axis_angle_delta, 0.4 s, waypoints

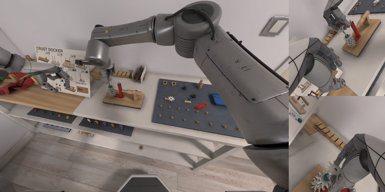R 636 220 161, 3 9 -100, 100 3 3, 17, tips 15 24 124, 19 65 126, 7 48 68, -11 46 60. L 511 407 203, 0 0 -100, -78 62 0, 30, tips 15 -28 135, 26 -74 136, 7 -74 135, -11 -44 71. Base. Head 0 46. Camera 136 4 532, 70 0 -72, 0 -100 0

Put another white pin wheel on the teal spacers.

right position: 0.0 0.0 -0.6; rotation: 0.19 -0.98 0.10 0.1; gripper: 0.2; thumb: 0.2 1.5 -0.4; index: 0.2 -1.4 -0.7; middle: 0.0 0.0 0.0; ring: 0.0 0.0 0.0
left position: 0.0 0.0 0.0; gripper: 3.0; thumb: 0.0 0.0 0.0; ring: 0.0 0.0 0.0
base: 0.0 0.0 0.0
head: 0.1 0.0
